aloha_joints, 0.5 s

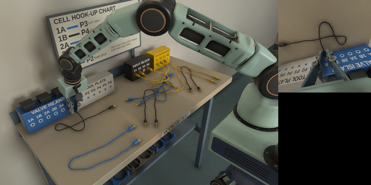R joints -39 58 -15 69 4 38 31, 659 318 56, 33 -1 -94, 1 100 0, 13. Torso joints 412. Base. Camera -90 613 620, 61 -56 -55, -69 -72 -4
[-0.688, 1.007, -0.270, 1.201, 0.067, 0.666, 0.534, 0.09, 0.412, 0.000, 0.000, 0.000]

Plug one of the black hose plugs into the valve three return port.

[-0.666, 1.043, -0.264, 1.127, 0.070, 0.702, 0.524, 0.00, 0.412, 0.000, 0.000, 0.000]
